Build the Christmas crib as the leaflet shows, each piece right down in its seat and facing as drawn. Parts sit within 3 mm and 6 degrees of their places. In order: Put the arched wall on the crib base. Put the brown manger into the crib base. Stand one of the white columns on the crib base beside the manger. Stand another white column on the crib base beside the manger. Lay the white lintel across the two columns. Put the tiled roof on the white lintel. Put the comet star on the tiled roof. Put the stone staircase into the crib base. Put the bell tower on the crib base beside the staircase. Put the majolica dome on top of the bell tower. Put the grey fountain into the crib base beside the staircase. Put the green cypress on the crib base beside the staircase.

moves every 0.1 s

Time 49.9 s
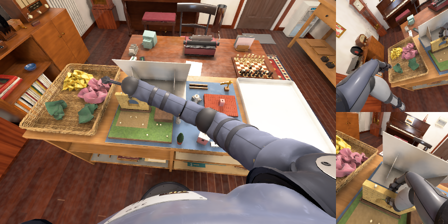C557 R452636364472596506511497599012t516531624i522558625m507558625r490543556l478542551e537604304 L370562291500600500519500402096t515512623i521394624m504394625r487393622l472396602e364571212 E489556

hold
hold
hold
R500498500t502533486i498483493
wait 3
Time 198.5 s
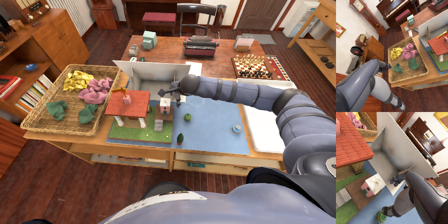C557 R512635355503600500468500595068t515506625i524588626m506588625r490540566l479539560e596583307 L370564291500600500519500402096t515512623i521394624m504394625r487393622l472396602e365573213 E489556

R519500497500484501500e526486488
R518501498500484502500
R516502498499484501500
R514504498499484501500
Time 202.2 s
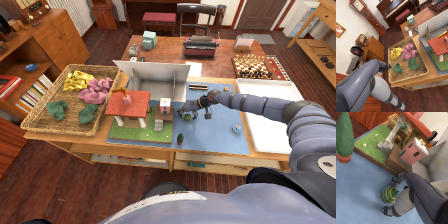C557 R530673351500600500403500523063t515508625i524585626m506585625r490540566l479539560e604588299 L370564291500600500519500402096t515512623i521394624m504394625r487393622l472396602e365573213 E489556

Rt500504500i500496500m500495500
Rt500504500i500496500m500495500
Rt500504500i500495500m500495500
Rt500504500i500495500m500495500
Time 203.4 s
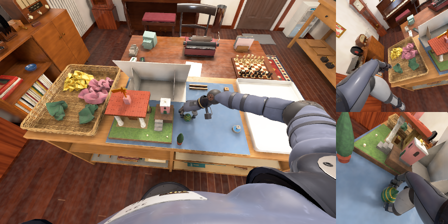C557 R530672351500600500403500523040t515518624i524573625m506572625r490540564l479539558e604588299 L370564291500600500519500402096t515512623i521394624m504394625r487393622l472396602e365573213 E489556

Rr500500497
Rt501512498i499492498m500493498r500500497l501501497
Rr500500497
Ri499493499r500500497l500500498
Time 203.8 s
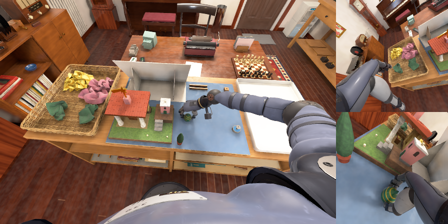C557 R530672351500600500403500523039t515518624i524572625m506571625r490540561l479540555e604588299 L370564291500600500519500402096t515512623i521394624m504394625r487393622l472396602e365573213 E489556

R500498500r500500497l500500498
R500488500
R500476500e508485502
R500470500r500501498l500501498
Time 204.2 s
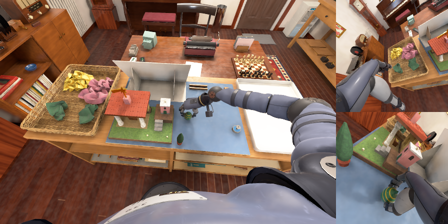C557 R530666351500600501403500523039t515518624i523572626m506571625r490540558l479540553e606585299 L370564291500600500519500402096t515512623i521394624m504394625r487393622l472396602e365573213 E489556

R500469500
R500470499
R500470500r499501499l500501499
R499470500
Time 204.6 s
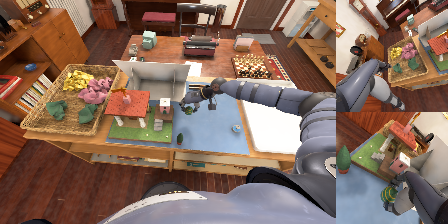C557 R530653351500600501403500523039t515518624i523572626m506571625r490541556l478541551e610579299 L370564291500600500519500402096t515512623i521394624m504394625r487393622l472396602e365573213 E489556

R498469501
R494471501r500502499
R491472502e499487506
R488473502
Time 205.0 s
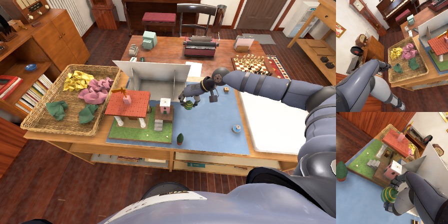C557 R527640352500600501403500523039t515518624i523572626m506571625r490543556l478542551e611573300 L370564291500600500519500402096t515512623i521394624m504394625r487393622l472396602e365573213 E489556

R486474503
R482477503
R479479503
R475486503
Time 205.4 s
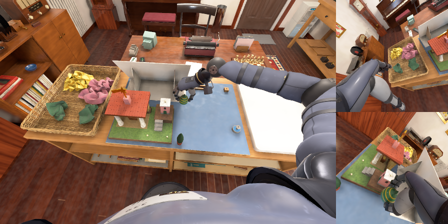C557 R519631353500600500403500523039t515518624i523572626m506571625r490543556l478542551e608571304 L370564291500600500519500402096t515512623i521394624m504394625r487393622l472396602e365573213 E489556

R472492503
R471497503
R471500503
R471501503
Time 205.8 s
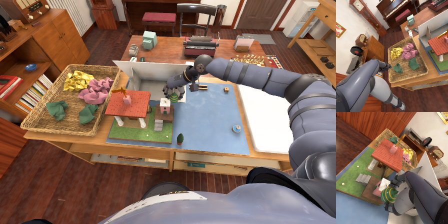C557 R507630355500600500403500523039t515518624i523572626m506571625r490543556l478542551e599572310 L370564291500600500519500402096t515512623i521394624m504394625r487393622l472396602e365573213 E489556

R472502503e478501513
R475507503
R480512502
R490509501
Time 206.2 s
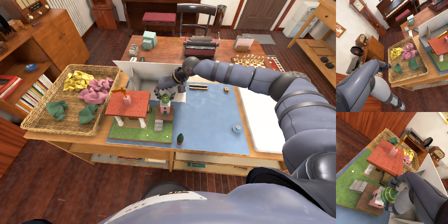C557 R497633356500600500403500523039t515518624i523572626m506571625r490543556l478542551e590574314 L370564291500600500519500402096t515512623i521394624m504394625r487393622l472396602e365573213 E489556

R497503500
hold
hold
R502500500
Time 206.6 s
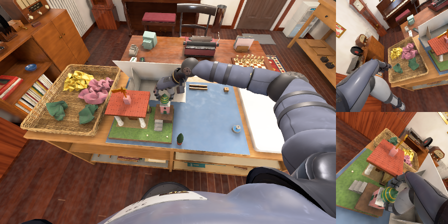C557 R497634356500600500403500523039t515518624i523572626m506571625r490543556l478542551e589574315 L370564291500600500519500402096t515512623i521394624m504394625r487393622l472396602e365573213 E489556

R502501501
R502502501499500499500
R501502501
hold
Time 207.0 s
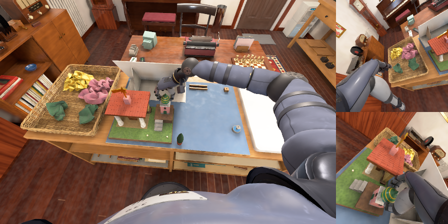C557 R497635356501600499403501523039t515518624i523572626m506571625r490543556l478542551e589574315 L370564291500600500519500402096t515512623i521394624m504394625r487393622l472396602e365573213 E489556

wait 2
R501501500
R500502500500500499500
R500502500
R500502500
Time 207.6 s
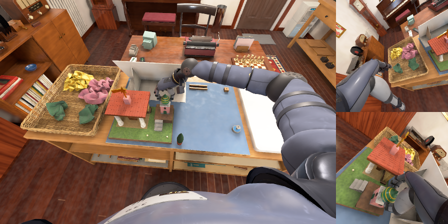C557 R497635356502600499403502523039t515518624i523572626m506571625r490543556l478542551e589574315 L370564291500600500519500402096t515512623i521394624m504394625r487393622l472396602e365573213 E489556

R501502500
R500502499
R501503499
R501503500
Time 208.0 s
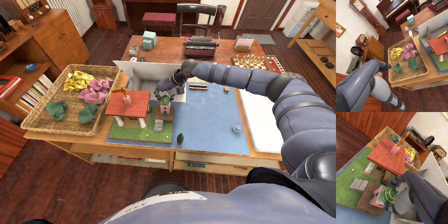C557 R497636356502600499403502523039t515518624i523572626m506571625r490543556l478542551e589575315 L370564291500600500519500402096t515512623i521394624m504394625r487393622l472396602e365573213 E489556

R500502501
R499502500
R500502500
R501502500
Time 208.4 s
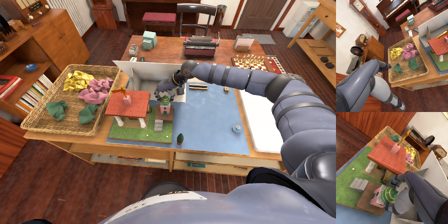C557 R497637356502600499403502523039t515518624i523572626m506571625r490543556l478542551e589576315 L370564291500600500519500402096t515512623i521394624m504394625r487393622l472396602e365573213 E489556

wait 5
R500501499
hold
hold
R501501500t502509499i500495499m499496499
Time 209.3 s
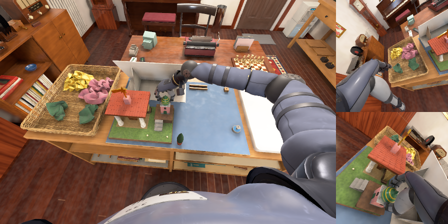C557 R497638356502600500403502523039t515518624i523572626m506571625r490543556l478542551e589576315 L370564291500600500519500402096t515512623i521394624m504394625r487393622l472396602e365573213 E489556

Rt501503500i500498500m500499500
Rt500499500i500501500m500501500
Rt500498500i500502500m501502500
Rt500497500i500503500m500503500
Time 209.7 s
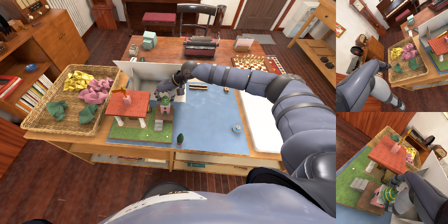C557 R498638356502600499403502523043t515516624i524574626m506573625r490543556l478542551e589576315 L370564291500600500519500402096t515512623i521394624m504394625r487393622l472396602e365573213 E489556

Rt500496500i500504500m500504500
Rt500491500i500511500m500512500r500498504l500499504
Rt500494500r500499503l500499503
Rm500507500r500498506l501498505
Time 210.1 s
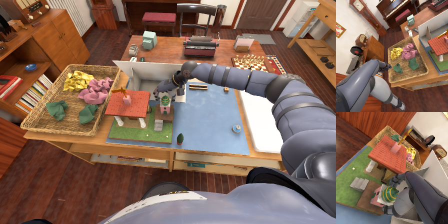C557 R498638356502600499403502523061t515509624i524585626m506585625r490542559l478541554e589576315 L370564291500600500519500402096t515512623i521394624m504394625r487393622l472396602e365573213 E489556

Rl500500503
Rl500500503
Rr500500502l500500503
Rr500500502l500500502
Rr500500502
Rr500500502l500499501
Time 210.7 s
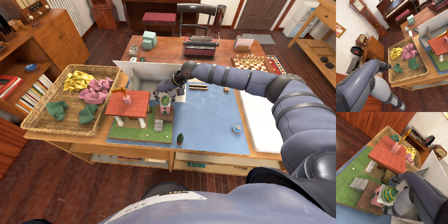C557 R498638356502600499403502523062t515508624i524585626m506585625r490540564l478540558e589576315 L370564291500600500519500402096t515512623i521394624m504394625r487393622l472396602e365573213 E489556

R500498500r500500502l501499501
R500490500l501499501
R500482499
R500478499
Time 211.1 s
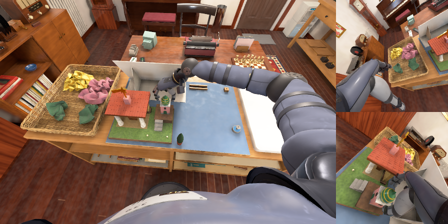C557 R497634356502600499403502523062t515508624i524585626m506585625r490540566l479539560e589574315 L370564291500600500519500402096t515512623i521394624m504394625r487393622l472396602e365573213 E489556

R500477500
R500478500e503487502
R501480500
R500487500
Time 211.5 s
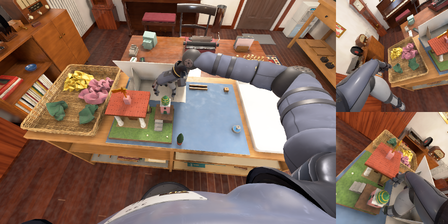C557 R498625356502600500403502523062t515508624i524585626m506585625r490540566l479539560e590569316 L370564291500600500519500402096t515512623i521394624m504394625r487393622l472396602e365573213 E489556

R500495500
hold
hold
R518503497499505501500t500498500i500502500m500502500
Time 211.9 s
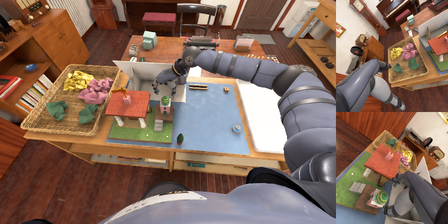C557 R498623356501600499403502524063t515508624i524586626m506585625r490540566l479539560e591569316 L370564291500600500519500402096t515512623i521394624m504394625r487393622l472396602e365573213 E489556

R537505493499510501500
R546506491499512501500
R546505491499512501500
R545507491498512501500
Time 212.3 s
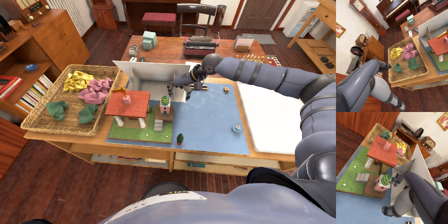C557 R517626352499600498409500541066t515507624i524587626m506587625r490540566l479539560e605569306 L370564291500600500519500402096t515512623i521394624m504394625r487393622l472396602e364573213 E489556

R543507492498512501500
R542507493498512501500
R543506493499512501500e528489471
R543506492499512501500
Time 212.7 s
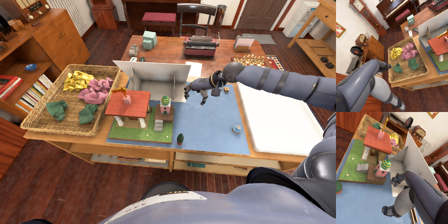C557 R536629349497600496418500557066t515507624i524587626m506587625r490540566l479539560e619565293 L370564291500600500519500402096t515512623i521394624m504394625r487393622l472396602e365573213 E489556

R543507491498512501500
R542511490498512501500
R541513490499513502500
R540515489500512502500
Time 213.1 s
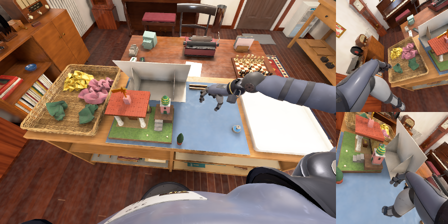C557 R554633344493600495430499571066t515507624i524587626m506587625r490540566l479539560e628561279 L370564291500600500519500402096t515512623i521394624m504394625r487393622l472396602e365573213 E489556

R540517489500512501500
R539518489499512501500
R539517489499512502500
R540517489499512502500
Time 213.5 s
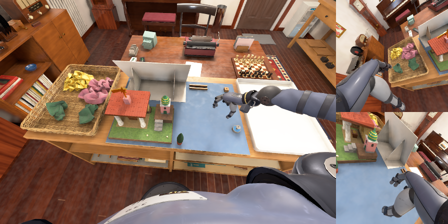C557 R571641339490599496444498583066t515507624i524587626m506587625r490540566l479539560e633557268 L370564291500600500519500402096t515512623i521394624m504394625r487393622l472396602e365573213 E489556

R540517489500512501500
R540517490500512501500
R540518490499512502500
R536517491499511502500
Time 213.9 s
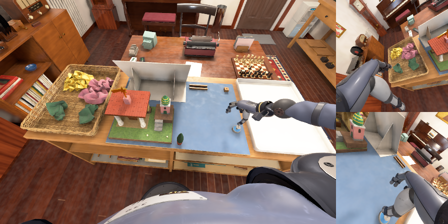C557 R588649335487599497460497592066t515507624i524587626m506587625r490540566l479539560e635553261 L370564291500600500519500402096t515512623i521394624m504394625r487393622l472396602e365573213 E489556

R530516492500509501500
R520514495500506500500
R511513497
R507512498
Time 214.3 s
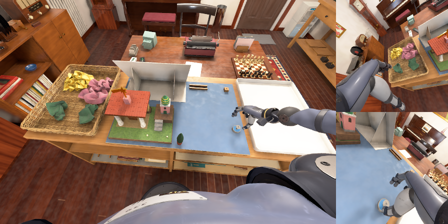C557 R596655333486599498467497594066t515507624i524587626m506587625r490540566l479539560e635552260 L370564291500600500519500402096t515512623i521394624m504394625r487393622l472396602e365573213 E489556

R507511498
R508512498
R508512498
R506509498
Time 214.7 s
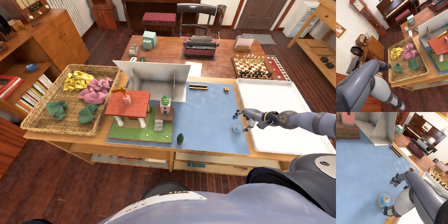C557 R599660332487599498467498594066t515507624i524587626m506587625r490540566l479539560e635554261 L370564291500600500519500402096t515512623i521394624m504394625r487393622l472396602e365573213 E489556

R503504499
hold
hold
hold
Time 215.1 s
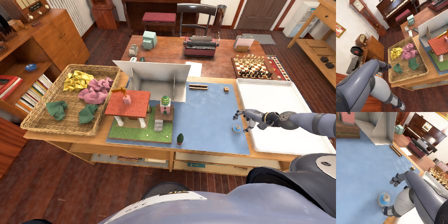C557 R599660332487599498467498594066t515507624i524587626m506587625r490540566l479539560e635554262 L370564291500600500519500402096t515512623i521394624m504394625r487393622l472396602e365573213 E489556

R501500500
hold
hold
hold
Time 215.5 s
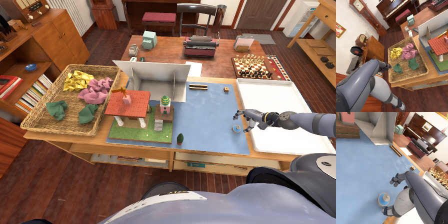C557 R599660332487599498467498594066t515507624i524587626m506587625r490540566l479539560e635554262 L370564291500600500519500402096t515512623i521394624m504394625r487393622l472396602e365573213 E489556

R501504499500497500500
R501507499500493500500
R500508500500491500500
R500509501500490500500
